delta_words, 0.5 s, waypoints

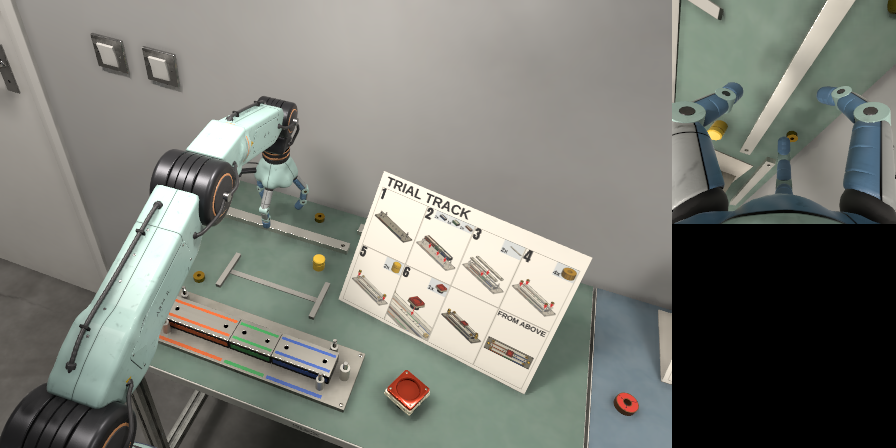R -82 934 963, 0 100 0, 33 0 94, 88, tips 0 -58 146, 43 25 146, -43 25 146. Base. Camera 1011, 4 71 70, 100 -6 0

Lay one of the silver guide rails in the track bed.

R right 2 down 4 away 5 tipaway 0 close 9t500508500i495497500m505497500 B500500500
